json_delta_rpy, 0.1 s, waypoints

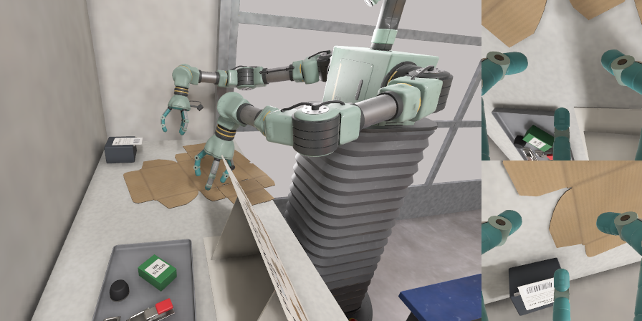R 641 -369 131, 17 30 -94, 49 80 35, 76, tips 0 -49 147, 39 22 147, -39 22 147. L 565 26 114, 25 -3 -97, -94 -25 -24, 75, tips 0 49 147, 38 -22 147, -38 -22 147. Base. Camera 708 746 549, -28 -85 -44, -96 28 8

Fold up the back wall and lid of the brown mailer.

{"right": {"position": {"x": 3.8, "y": -9.0, "z": -23.9}, "rotation": {"roll": -2.0, "pitch": 0.7, "yaw": 0.3}, "grip": 0.45, "thumb": {"thumb_x": 0.0, "thumb_y": 7.5, "thumb_z": -1.5}, "index": {"index_x": -12.1, "index_y": -6.5, "index_z": -3.0}, "middle": {"middle_x": 12.1, "middle_y": -6.5, "middle_z": -3.0}}, "left": {"position": {"x": 0.1, "y": -16.8, "z": -17.0}, "rotation": {"roll": 1.8, "pitch": -3.2, "yaw": -17.0}, "grip": 0.44, "thumb": {"thumb_x": 0.0, "thumb_y": -7.5, "thumb_z": -1.5}, "index": {"index_x": -12.1, "index_y": 6.5, "index_z": -3.0}, "middle": {"middle_x": 12.1, "middle_y": 7.0, "middle_z": -3.0}}, "base": {"forward": 0.4, "left": -0.7, "turn_left": 0.0}}
